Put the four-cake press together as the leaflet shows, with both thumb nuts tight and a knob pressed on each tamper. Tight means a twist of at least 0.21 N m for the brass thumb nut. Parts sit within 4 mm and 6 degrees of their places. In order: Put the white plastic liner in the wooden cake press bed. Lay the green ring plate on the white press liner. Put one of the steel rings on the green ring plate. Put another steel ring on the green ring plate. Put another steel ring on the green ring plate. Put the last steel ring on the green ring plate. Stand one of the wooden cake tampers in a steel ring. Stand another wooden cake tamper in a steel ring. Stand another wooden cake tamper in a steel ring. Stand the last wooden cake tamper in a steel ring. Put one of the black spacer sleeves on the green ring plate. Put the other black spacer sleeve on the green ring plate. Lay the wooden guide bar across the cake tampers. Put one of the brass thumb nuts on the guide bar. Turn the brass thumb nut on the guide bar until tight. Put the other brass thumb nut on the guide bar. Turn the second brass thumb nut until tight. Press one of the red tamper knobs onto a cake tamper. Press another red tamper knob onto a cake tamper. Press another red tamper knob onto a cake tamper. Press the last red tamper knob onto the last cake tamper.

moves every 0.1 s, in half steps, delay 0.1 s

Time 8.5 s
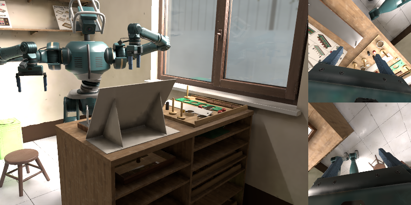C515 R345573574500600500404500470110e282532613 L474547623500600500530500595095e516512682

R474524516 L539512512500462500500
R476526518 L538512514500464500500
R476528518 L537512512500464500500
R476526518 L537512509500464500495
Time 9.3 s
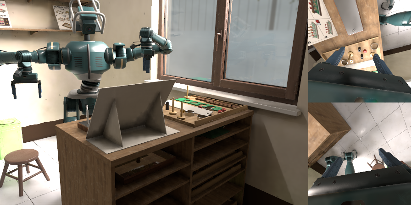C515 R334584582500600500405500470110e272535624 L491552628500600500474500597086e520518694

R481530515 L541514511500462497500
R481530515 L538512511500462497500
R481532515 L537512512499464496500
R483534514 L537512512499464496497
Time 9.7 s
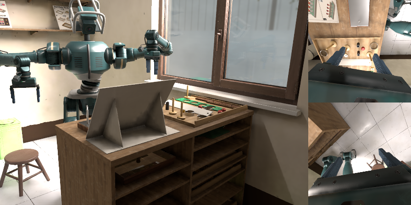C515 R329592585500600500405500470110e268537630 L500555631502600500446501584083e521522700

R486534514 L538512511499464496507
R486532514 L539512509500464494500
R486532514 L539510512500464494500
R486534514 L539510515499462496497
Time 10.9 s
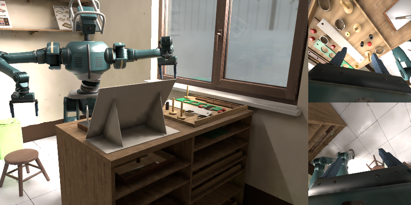C515 R321615594500600500405500470110e265538637 L526563640511599505402510516074e522528710

R493540513 L538512514499464496500
R494538514 L539510512500462494496
R491538514 L538510511500462494500
R490536513 L538512511500464494500
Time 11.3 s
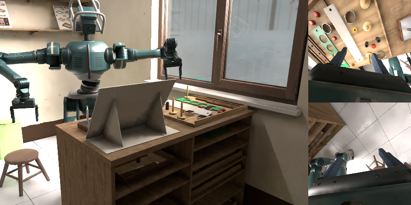C515 R320624597500600500405500470110e265539638 L534566643512599508402513488070e522529711

R491538511 L539514512499464496500
R493540510 L538518514499464496500
R493538510 L538528514500466494500
R491538511 L535542513500466494503
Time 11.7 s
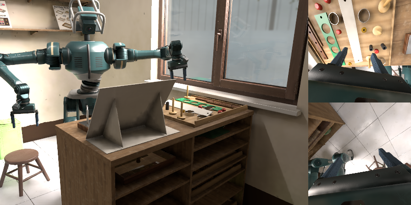C515 R318631599500600500404500470110e265540637 L541569645513599510408515465070e522530712

R493536513 L534566515500468494500
R494534511 L531582515499470493496
R493530513 L525582512497476494500
R494526511 L520572509499480496500
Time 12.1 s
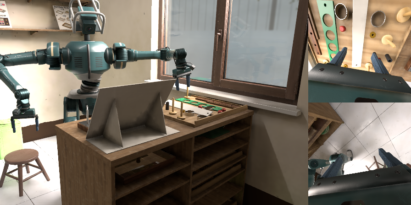C515 R316640602500600500405500470110e265543636 L549584649514598514421520442069e522533714

R496522510 L514554509499486496500
R497516506 L510538507500490497500
L507520504
R500502500
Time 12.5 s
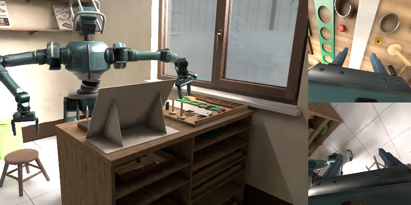C515 R315644603500600500404500470110e266543636 L552594650515598515427521435068e522534714

hold
hold
L501510501
L504524502
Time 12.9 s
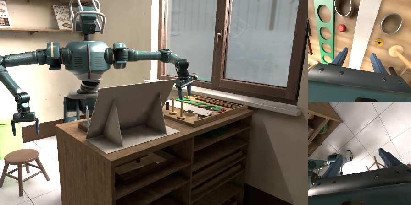C515 R315644603500600500404500470110e266544636 L552595650515598515428521434068e522534713

L508540503
L510550504499500499500
L508550506
L508544506
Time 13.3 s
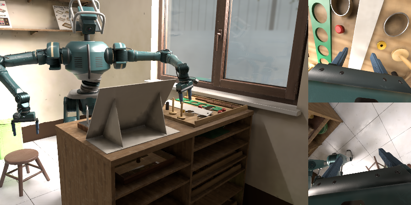C515 R315644603500600500404500470110e266544636 L554604651516598514428521434068e522535713

L506536506
L504528504
L503520503
L501514501
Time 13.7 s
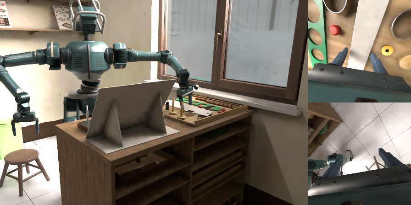C515 R315644603500600500404500470110e266544636 L555611652516598514428521434068e522536712

hold
hold
hold
L497502497499498501494
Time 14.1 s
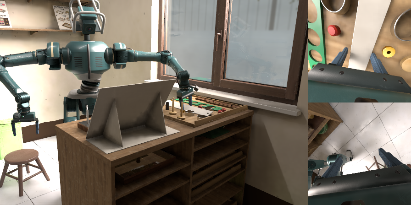C515 R315644603500600500404500470110e266544636 L555613653516598514428521434068e522536712

L496502496
L497500497500498500494
L499500499500498500494
hold
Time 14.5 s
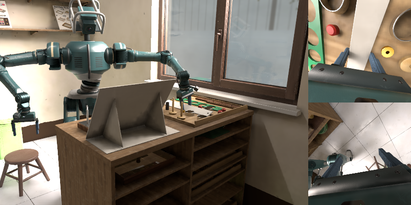C515 R315644603500600500404500470110e266544636 L555613652515598514429521433060e522536711

hold
L500500500501500499494
hold
hold
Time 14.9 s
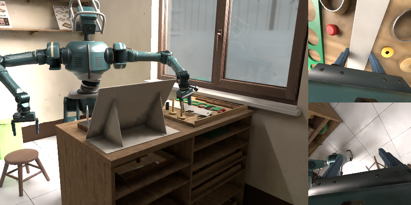C515 R315644603500600500404500470110e266544636 L555613652515598514429521433059e522536711

hold
L500496500
L499490501
L500484500
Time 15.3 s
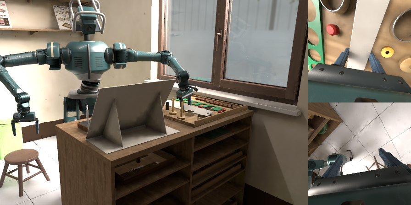C515 R315644603500600500404500470110e266544636 L555613652515598515429521433059e522536712

L501480499
L501476499
L500474500
L500474500
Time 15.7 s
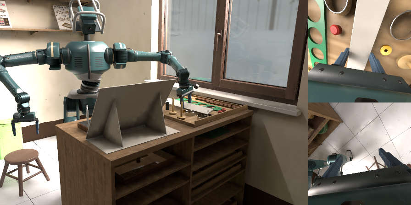C515 R315644603500600500404500470110e266544636 L555609652515598514429521433059e522536712

L501474499
L500478500
L500484500
L500490500
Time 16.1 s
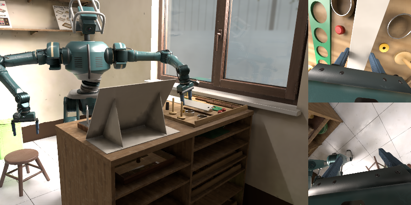C515 R315644603500600500404500470110e266544636 L555604652515598514429521433059e522535713

hold
hold
hold
L500488500
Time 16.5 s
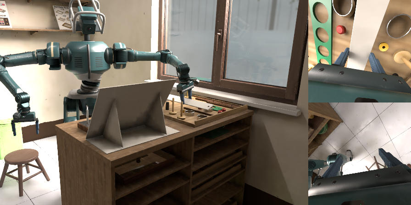C515 R315644603500600500404500470110e266544636 L555602652515598514429521433059e522535713

L500474500
L500460500
L500452500
L499436501
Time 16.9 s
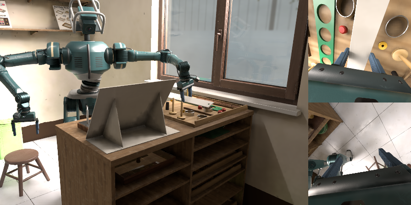C515 R315644603500600500404500470110e266544636 L555598652516598514429521433059e522535714

L499426501500502500500
L492430497499504501500
L483444494500506503500
L475460488500512503500
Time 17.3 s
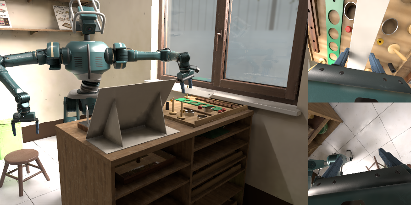C515 R315644603500600500404500470110e266544636 L554582652515598513427520434059e521533715

L469474482501518504500
L462486478501522507500
L457496475501526507500
L455500476500528506500
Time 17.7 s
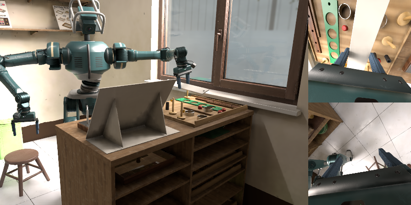C515 R315644603500600500404500470110e266544636 L547577648513598512418518445059e522532713

L455498479498526507500
L457496481500526508500
L455496479501526507500e502490487
L454496481501526507500
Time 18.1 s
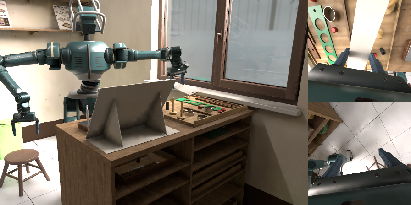C515 R315644603500600500404500470110e266543636 L537577643510599509408513463059e522531711

L454496481500526508500
L454496481500526508500
L454494478501526507500
R500500500 L452496479501528507500
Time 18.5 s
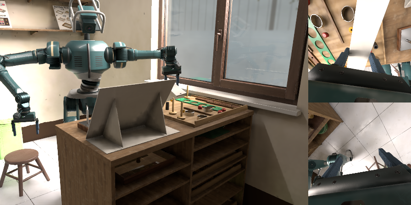C515 R316644603500600500405500470110e266543635 L528576639507599508402509480059e522531709

L452498479498526507500
L454498481498526507500e499490482
Re498506504 L455496479501526507500
L455496476501526507500e499492473
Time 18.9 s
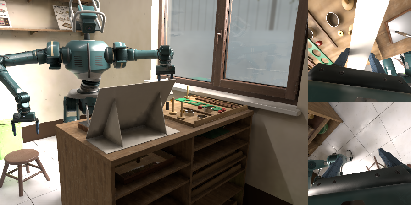C515 R316644603500600500405500470110e266543635 L518576634504600507400504500059e522530705

L455498476501526507500
L452498476498526507500
L451500478500526508500
L450498476500524508500
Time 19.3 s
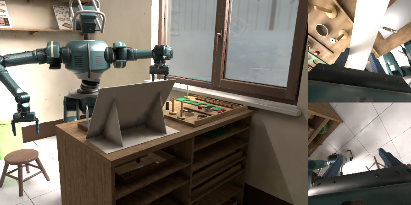C515 R316644603500600500404500470110e266543636 L507575628499600507402498522059e522528697

L450500474500524506500
L448500469500522506500e491488459
L448500466500520506500
L447496465500520506500
